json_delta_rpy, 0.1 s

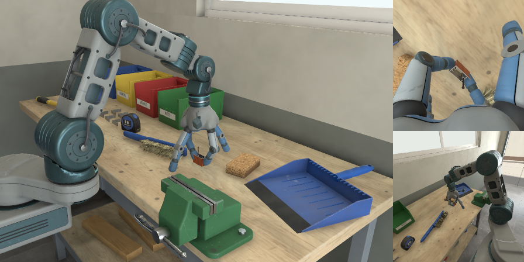R 528 -136 952, 2 -7 -100, -2 100 -7, 27, tips 0 -23 156, 103 0 153, 0 24 156, -104 0 153. Camera -112 -878 1404, 60 72 -35, 77 -63 2

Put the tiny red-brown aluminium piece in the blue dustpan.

{"arm": {"position": {"x": 4.1, "y": -9.5, "z": 11.1}, "rotation": {"roll": -0.2, "pitch": -0.2, "yaw": 0.8}, "grip": 0.08}}
